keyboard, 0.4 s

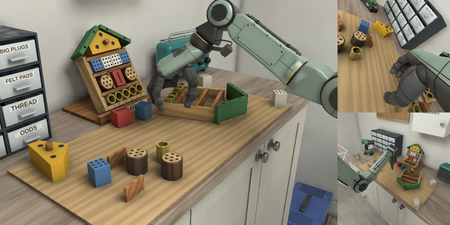R 16 363 896, 0 99 10, -100 1 -10, 53, tips 19 21 148, 31 92 150, 8 93 150, -13 48 80. Base. Camera 469, 0 40 92, 100 0 0

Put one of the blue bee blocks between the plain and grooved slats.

> a56 s73 k2 q11 l1
